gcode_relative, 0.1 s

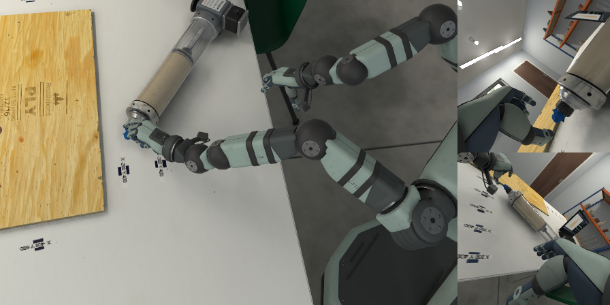R 523 76 136, 0 0 -100, 100 0 0, 81, tips 13 -10 103, 18 89 104, 3 89 105, -11 90 102. L 762 360 82, 66 10 -74, -74 -4 -67, 35, tips 12 -7 105, 13 -72 106, 5 -36 62, -8 -34 55. Camera 38 1114 1679, 27 -45 -85, -81 -58 5

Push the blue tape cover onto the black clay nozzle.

T2 G91 G1 X-7.5 Y2.8 Z9.1 A0.0 B0.0 C0.0 S38.4
T2 M100 (thumb) 0.0 3.5 0.1
T2 M100 (index) -0.1 -3.3 -0.2
